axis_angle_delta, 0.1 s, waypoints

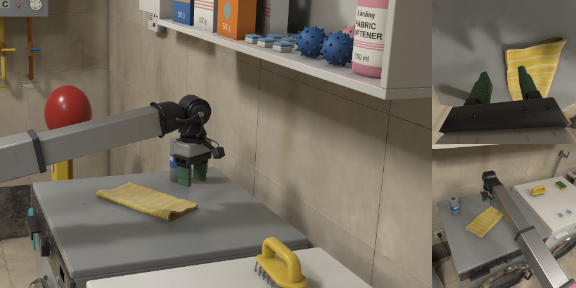R 654 768 931, 0 0 -100, -26 -97 0, 52. Camera 1343 -768 1490, -36 89 -27, 92 39 4

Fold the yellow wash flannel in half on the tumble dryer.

position: 1.5 -1.7 3.7; rotation: 0.42 -0.28 -0.86 0.7; gripper: 6.2
